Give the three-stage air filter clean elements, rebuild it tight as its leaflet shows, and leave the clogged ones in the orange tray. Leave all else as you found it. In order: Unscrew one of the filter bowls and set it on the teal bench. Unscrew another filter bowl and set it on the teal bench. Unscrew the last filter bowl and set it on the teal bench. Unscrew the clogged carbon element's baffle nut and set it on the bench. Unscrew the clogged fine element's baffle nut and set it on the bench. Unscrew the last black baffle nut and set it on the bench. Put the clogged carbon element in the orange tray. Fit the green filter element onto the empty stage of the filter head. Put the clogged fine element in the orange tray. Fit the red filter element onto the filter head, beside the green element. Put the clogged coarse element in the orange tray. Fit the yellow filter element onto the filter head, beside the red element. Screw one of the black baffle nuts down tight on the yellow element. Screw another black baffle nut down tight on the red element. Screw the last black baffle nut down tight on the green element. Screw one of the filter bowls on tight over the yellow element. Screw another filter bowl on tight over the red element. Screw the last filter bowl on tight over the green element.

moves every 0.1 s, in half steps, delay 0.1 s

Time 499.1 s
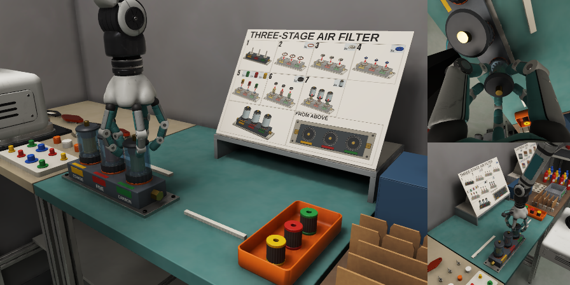C519 R452565435500600500587500451059t500462646i534489645m520531646r477530646l463487646e422411402

R500428498t500494500i507498501m505505500r497506500l494498500
R499404496t500491500i509497500m506507500r495508500l491497500
R499396496t500490500i510497500m507509500r494509500l490497500
R500398498t500489500i511496500m507509500r493509500l489497500
R502406500t500489500i511496500m507509500r493510500l489497500
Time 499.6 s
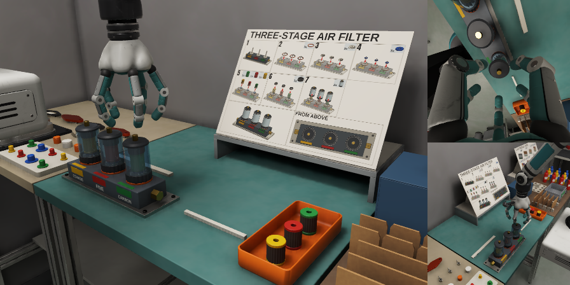C519 R451546435500600500587500451079t500452646i545486646m528538646r472538647l454485647e409404387

R502426500t500489500i512496500m507509500r493510500l488496500
R500448498t500489500i512496500m507510500r493510500l489496500
R500474498t500490500i510497500m506509500r494508500l490497500
Rl494498500
R502498499
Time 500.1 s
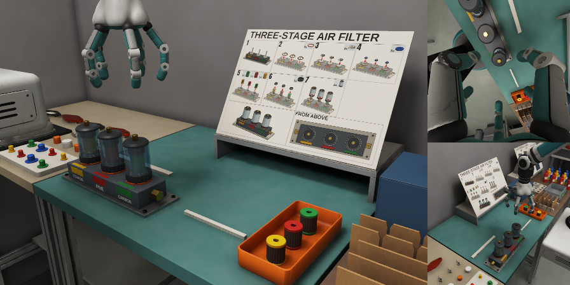C519 R451528435500600500587500451114t500435647i562480647m538552646r462552647l438480647e398403375

Rm501501500
hold
R500500498
hold
hold
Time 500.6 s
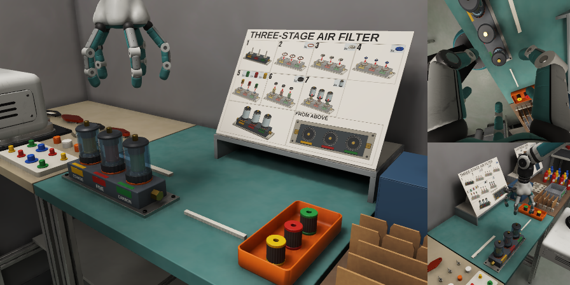C519 R452528435500600500587500451120t500432646i564479646m540555646r460555647l435479647e398403375

hold
hold
hold
hold
hold
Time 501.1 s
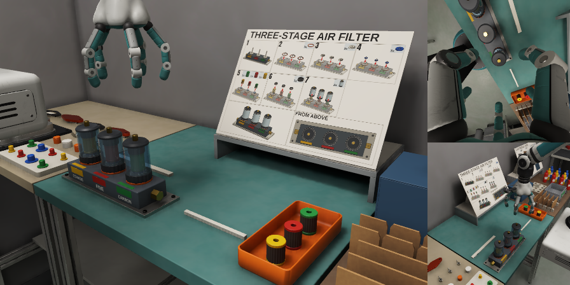C519 R452528435500600500587500451120t500432646i564479646m540555646r460555647l435479647e398403375

done
